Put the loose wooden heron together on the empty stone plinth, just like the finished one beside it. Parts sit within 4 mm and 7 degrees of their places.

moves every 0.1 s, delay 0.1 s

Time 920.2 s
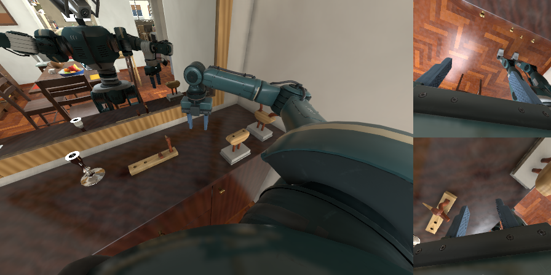C542 R488592365500600500599500488052e559550343 L360565198499600500576501565110e404527256 E459542

R466502500501482500500
R466503499500481501500
R467504499500481501500
R467507499500482500500
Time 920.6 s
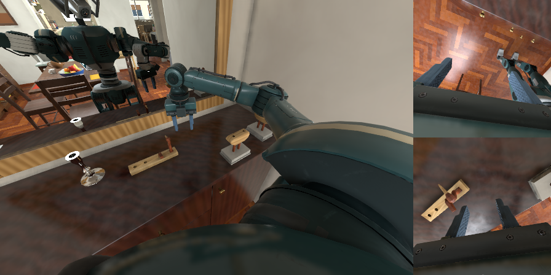C542 R473593364500600500599500516052e544551346 L360565198499600500576501565110e404527256 E459542

R467511499500482500500
R468514499501482500500
R476516499501485501500
R486518500500489501500
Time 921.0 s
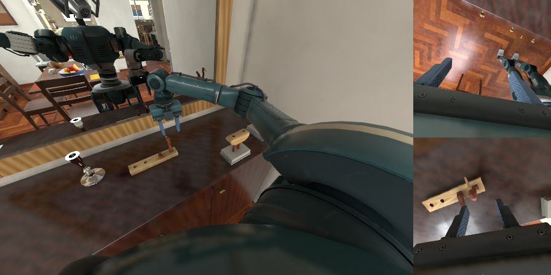C542 R459597364500600500590500543052e530553345 L360565198499600500576501565110e404527256 E459542

R495526500500493500500
R499536499
R500536500
R500528501e501508498
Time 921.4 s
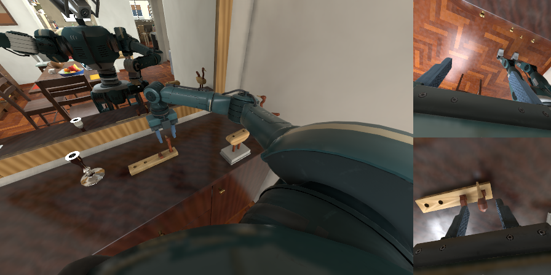C542 R455609364500600500585500553052e527558344 L360565198499600500576501565110e404527256 E459542

R500516501
hold
hold
R501500500500500500460
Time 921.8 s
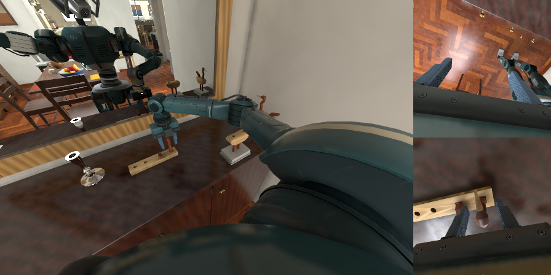C542 R455617364500600500585500553052e527560343 L360565198499600500576501565110e404527256 E459542

R501500500500500500460
R500500500500500500460
R500500500500500500462
hold
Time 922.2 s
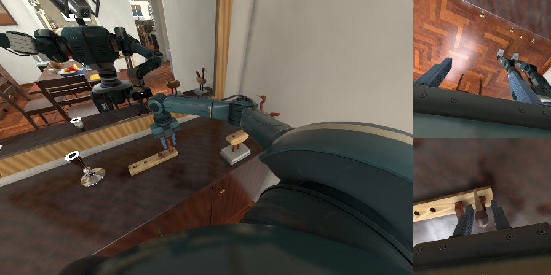C542 R455617364499600500585500553029e527560343 L360565198499600500576501565110e404527256 E459542

hold
hold
R500499500
R500498500
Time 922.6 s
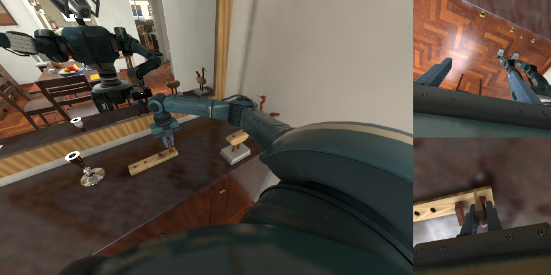C542 R455617364499600500585500553017e527560343 L360565198499600500576501565110e404527256 E459542

R499488500
R499476499
R500471499500503500500
R502472500500507500500
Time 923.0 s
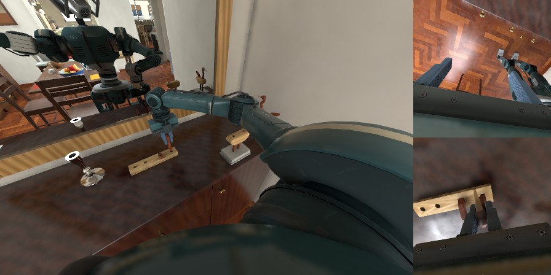C542 R455610364499600500585500553017e527558344 L360565198499600500576501565110e404527256 E459542

R506469501500512500500
R512465501500516500500
R519464501500518500500
R526467501499518500500
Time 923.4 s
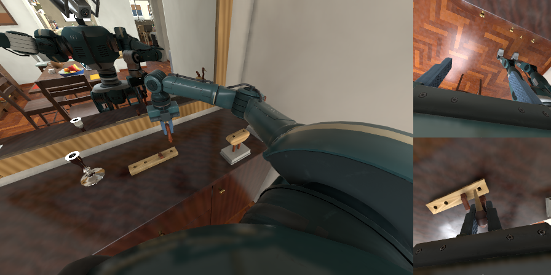C542 R459596364499600501594501535017e530553345 L360565198499600500576501565110e404527256 E459542

R530471502499518500500
R533476502500518499500
R536481501500518499500
R539485502499519500500e534493498
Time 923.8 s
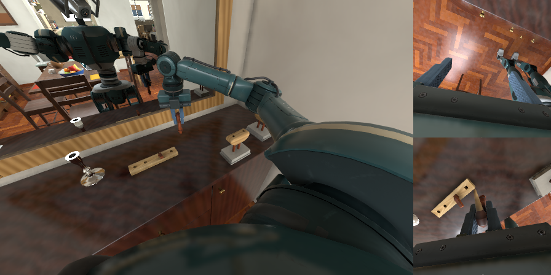C542 R472584365499600501600501507017e541549346 L360565198499600500576501565110e404527256 E459542

R541489503499518500500e537493495
R541490503500518500500
R541492502500518499500
R540494502499518499500
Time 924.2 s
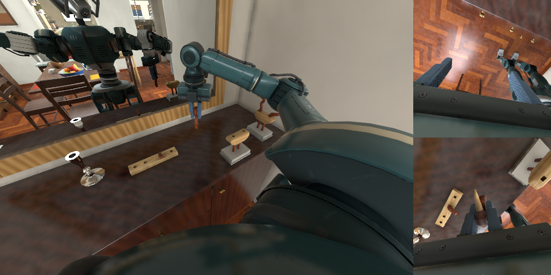C542 R493578366499600501597501475017e561546343 L360565198499600500576501565110e404527256 E459542

R540496503499518500500
R540497503500518500500
R541498503500518500500
R541498502500519500500
